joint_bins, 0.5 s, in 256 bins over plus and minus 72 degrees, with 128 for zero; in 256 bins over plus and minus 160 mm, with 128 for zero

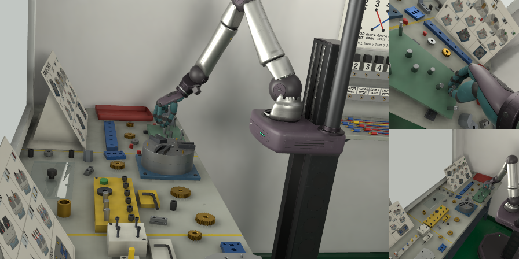R joints 46 35 -2 117 96 28 -137, 426 -262 41, 4 -4 -100, 100 0 4, 3, tips 15 38 124, 24 55 124, 6 57 124, -10 43 56, -22 42 51. Torso joints 705. Base. Camera 830 1627 631, -26 -92 -30, -97 23 11

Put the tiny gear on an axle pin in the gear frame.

125 122 124 125 103 130 157 36 128 124 129 128 133 129 128 132 129 128 126 131 128 128 130 128 128 128 128
